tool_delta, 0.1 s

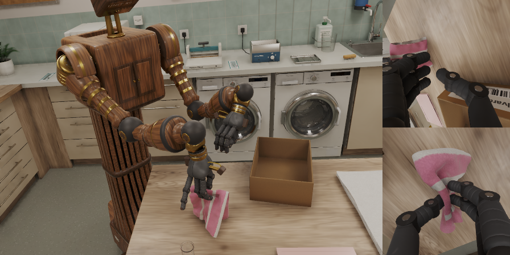R -11 697 848, 10 100 -1, -56 5 -83, 2, tips 0 -9 144, 23 11 146, 0 11 146, -23 102 129. L 81 669 1071, -37 81 -45, 51 58 63, 9, tips 0 -6 139, 23 -33 147, 0 -33 147, -23 -32 147. Camera 827, -4 47 88, 100 9 0

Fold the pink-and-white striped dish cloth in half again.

R512501484506501485498t500504498i500500500m500493497r500500500 L500500500t500500499i500500500m500500500
